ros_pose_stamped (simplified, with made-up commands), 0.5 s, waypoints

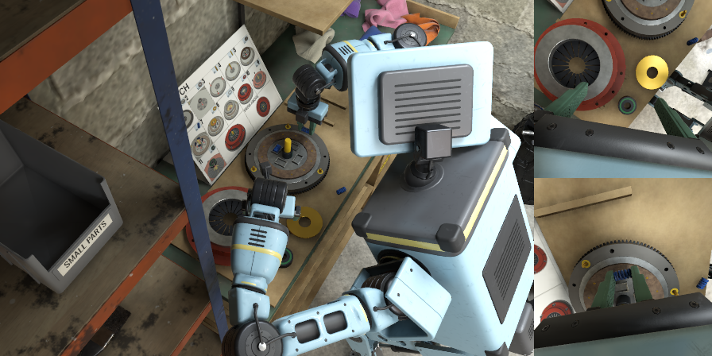R 521 -161 101, 0 -7 -100, -100 -5 0, 27. L 423 190 173, 15 -30 -94, -89 -45 0, 110. Base. Camera 89 724 1237, 31 -48 -82, -84 -55 0
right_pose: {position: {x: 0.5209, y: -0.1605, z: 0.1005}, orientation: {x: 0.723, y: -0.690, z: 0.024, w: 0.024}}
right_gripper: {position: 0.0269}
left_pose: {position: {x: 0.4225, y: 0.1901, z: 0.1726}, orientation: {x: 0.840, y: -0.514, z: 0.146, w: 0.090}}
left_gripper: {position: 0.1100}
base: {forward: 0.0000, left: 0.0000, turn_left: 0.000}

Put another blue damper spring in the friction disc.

right_pose: {position: {x: 0.5363, y: -0.1148, z: 0.0857}, orientation: {x: 0.717, y: -0.697, z: 0.001, w: 0.000}}
right_gripper: {position: 0.0000}
left_pose: {position: {x: 0.4222, y: 0.1898, z: 0.1721}, orientation: {x: 0.840, y: -0.514, z: 0.146, w: 0.090}}
